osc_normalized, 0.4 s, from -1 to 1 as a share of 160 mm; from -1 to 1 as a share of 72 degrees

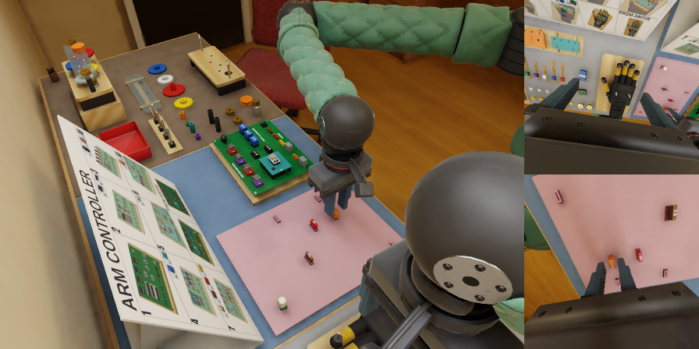R 648 -172 37, 0 0 -100, 100 4 0, 23. L 806 148 233, 0 0 -100, 0 -100 0, 110. Camera 975 213 628, -29 -65 -71, -89 46 -6

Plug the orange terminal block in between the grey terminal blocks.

[0.003, -0.002, -0.076, 0.000, 0.000, -0.007, 0.58, 0.000, 0.001, 0.000, 0.000, 0.000, 0.000, -1.00]
